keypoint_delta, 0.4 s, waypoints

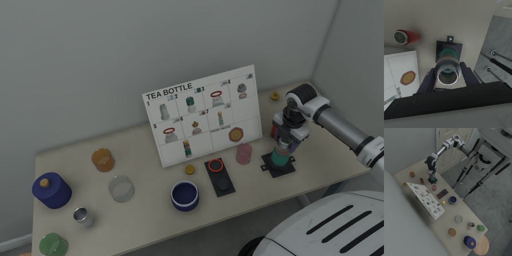R 270 813 547, 0 100 0, 61 0 -79, 57. Base. Camera 951, -5 79 61, 100 6 0

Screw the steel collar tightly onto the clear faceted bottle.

R500500500518500500482500500 B500500500
